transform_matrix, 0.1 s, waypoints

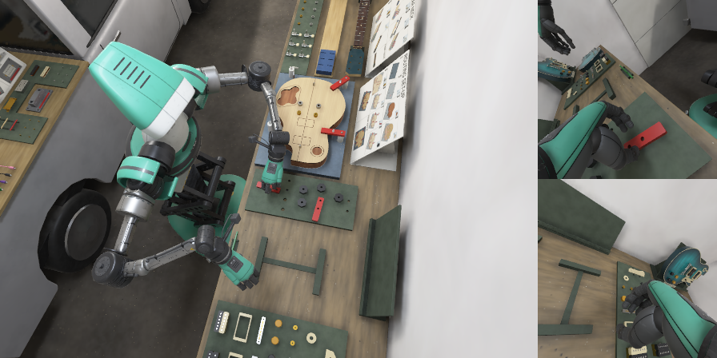R 453 -416 207, 0 1 -100, 91 -42 -1, 28, tips 15 25 124, 21 68 125, 4 69 125, -12 69 122, -27 71 109. L 427 -37 53, 0 0 -100, 10 99 0, 31, tips 15 -23 124, 24 -70 126, 7 -70 125, -10 -40 66, -22 -39 59. Base. Camera 649 -575 1303, -17 40 -90, 97 23 -8
right matrix: 0.422 0.907 -0.003 0.453 0.907 -0.422 0.005 -0.416 0.003 -0.005 -1.000 0.207; gripper: 0.028; thumb: 0.015 0.025 0.124; index: 0.021 0.068 0.125; middle: 0.004 0.069 0.125; ring: -0.012 0.069 0.122; little: -0.027 0.071 0.109
left matrix: -0.995 0.101 -0.001 0.427 0.101 0.995 -0.001 -0.037 0.001 -0.001 -1.000 0.053; gripper: 0.031; thumb: 0.015 -0.023 0.124; index: 0.024 -0.070 0.126; middle: 0.007 -0.070 0.125; ring: -0.010 -0.040 0.066; little: -0.022 -0.039 0.059
base: 0.000 0.000 0.000

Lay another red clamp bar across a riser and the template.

right matrix: 0.424 0.906 -0.006 0.454 0.906 -0.424 0.010 -0.415 0.007 -0.010 -1.000 0.206; thumb: 0.015 0.025 0.125; ring: -0.012 0.070 0.122; little: -0.028 0.072 0.109
left matrix: -0.996 0.088 0.000 0.427 0.088 0.996 -0.003 -0.036 0.000 -0.003 -1.000 0.024; gripper: 0.032; thumb: 0.015 -0.024 0.124; index: 0.024 -0.071 0.126; ring: -0.010 -0.040 0.065; little: -0.021 -0.039 0.059
